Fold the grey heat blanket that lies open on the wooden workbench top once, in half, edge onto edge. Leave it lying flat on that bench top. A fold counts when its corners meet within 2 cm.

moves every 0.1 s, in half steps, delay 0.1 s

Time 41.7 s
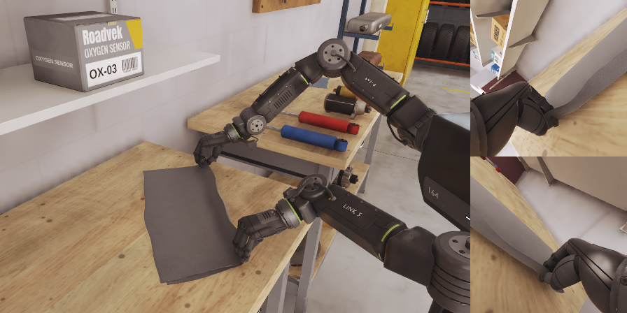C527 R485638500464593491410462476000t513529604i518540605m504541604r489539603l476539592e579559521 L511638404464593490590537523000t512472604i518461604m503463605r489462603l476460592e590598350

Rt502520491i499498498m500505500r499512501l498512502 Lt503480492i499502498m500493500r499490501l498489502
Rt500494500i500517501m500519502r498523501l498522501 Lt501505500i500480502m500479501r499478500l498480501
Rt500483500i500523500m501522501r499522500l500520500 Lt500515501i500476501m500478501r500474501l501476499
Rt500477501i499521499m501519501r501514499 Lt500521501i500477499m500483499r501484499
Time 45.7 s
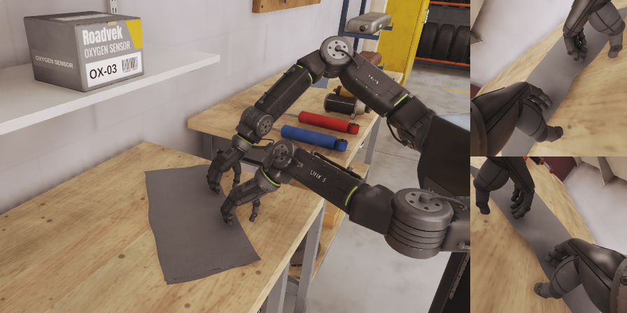C527 R504640472500600500414500448041t513513604i518566605m503566605r490566602l477568592e578557518 L513641438500600500600500498040t513487604i518434605m503434605r490433603l477432592e584597377

R505502527 L517502474
R504502533 L520502470
R502502536 L520504464
R500504536m500499500 L518504462
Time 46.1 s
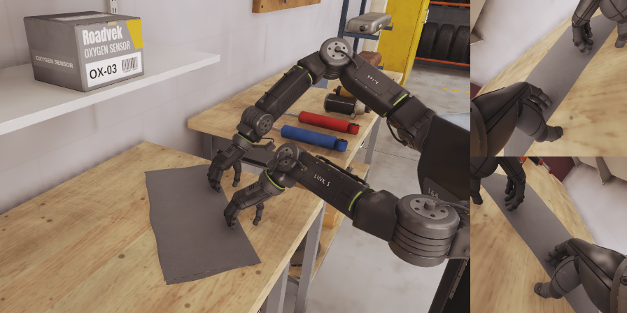C527 R504641476500600499414499448041t513513604i518566605m503566605r490566602l477568592e579559522 L515641435500600500600500498040t513487604i518434605m504434605r490433603l477432592e584597372

R501504526i499499500 L513502471
hold
Lm499502500
L502502496
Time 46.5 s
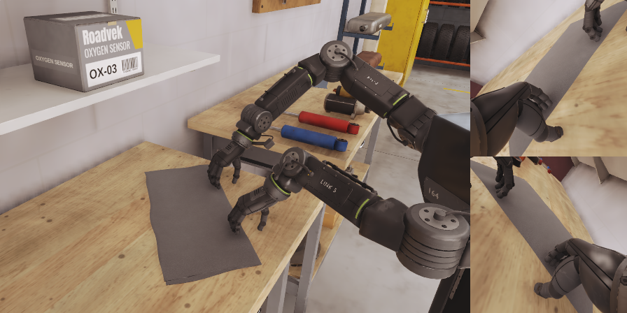C527 R504641481499600499414499448041t513513604i518566605m504566605r490566602l477568592e581562526 L517641430499600500600501498041t513487604i518434605m504434605r490433603l477432592e585598367

R502502502
Rm499498501 Lm499502500
R501488506502504498500i500498500 L503488494500498498500e500484498
R499464512504508496500e502496500 L503464488500494498500m499502500e500462498
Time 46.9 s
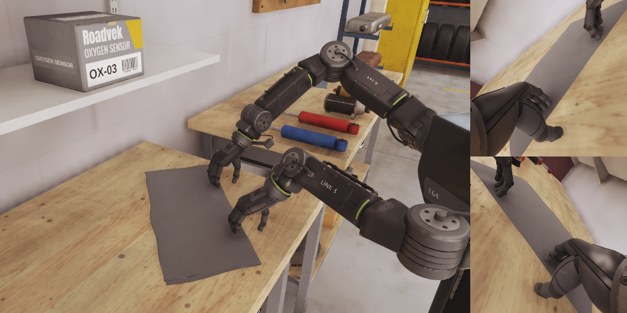C527 R504641481499600499414499448041t513513604i517566605m504566605r490566602l477568592e581562526 L517641430500600500600500498040t513487604i518434605m504434605r490433603l477432592e585597367

R493436527502512496500i500499500m499499500e518478504 L505436474500490498500e506432487
R487410545502516498500i500501500m500501500e525474511 L511412455500484500500m500499500e513404475
R483404564502518500500 L516406431500482500500e523388456
R477408580500518500500 L516408411500482500500e530392447
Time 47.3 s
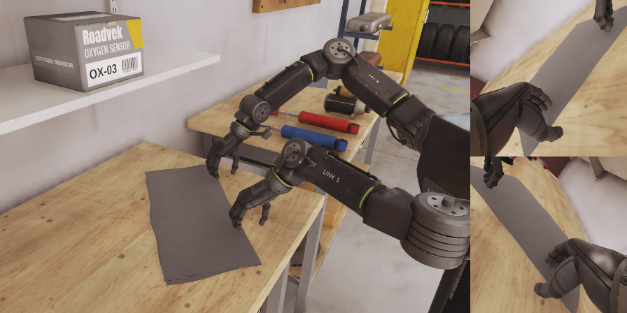C527 R502633485501600500412501453039t513513604i518565605m503565606r490566602l477568592e584559527 L518634427500600500600500503040t513487604i518434605m503435605r490433603l477432592e586588364

R472422583500516500500 L515422407500484500500e539402444
R473436581500514500500 L514436411500486498500e536430446
R476452570502510500500 L513450423500490498500e529456453
R484464557502508500500 L511462437500492498500e524470463
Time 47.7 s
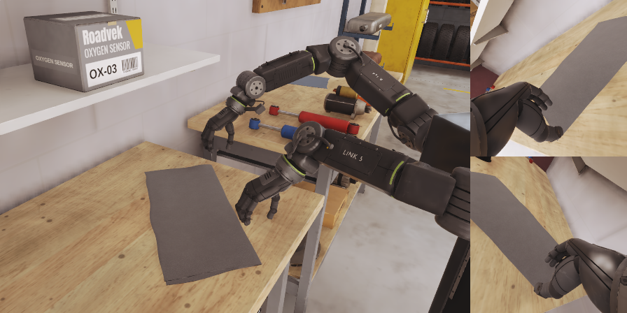C527 R498620498501600500408501462040t513513604i518566605m503566606r490566602l477568592e587559531 L520621413500600500599500512040t513487604i518434605m503435605r490433602l477432592e591572355

R490476537 L509476457e517478478
R496486520 L507486475e509486489
Le504494496
hold
